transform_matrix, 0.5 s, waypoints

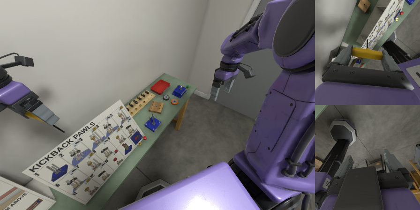R 378 -449 320, -21 -3 -98, 23 -97 -2, 94. L 423 246 412, 0 0 -100, -58 -81 0, 83. Base. Camera 122 -27 687, 61 -22 -76, -35 -94 0
right matrix: 0.952 0.226 -0.205 0.378 0.224 -0.974 -0.031 -0.449 -0.207 -0.016 -0.978 0.320; gripper: 0.094
left matrix: 0.813 -0.583 0.005 0.423 -0.583 -0.813 0.001 0.246 0.003 -0.004 -1.000 0.412; gripper: 0.083
base: 0.000 0.000 0.000

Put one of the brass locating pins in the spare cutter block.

right matrix: 0.633 0.732 -0.249 0.490 0.727 -0.674 -0.131 -0.315 -0.264 -0.098 -0.959 0.210
left matrix: 0.813 -0.583 0.004 0.424 -0.583 -0.813 0.001 0.246 0.002 -0.003 -1.000 0.412; gripper: 0.073
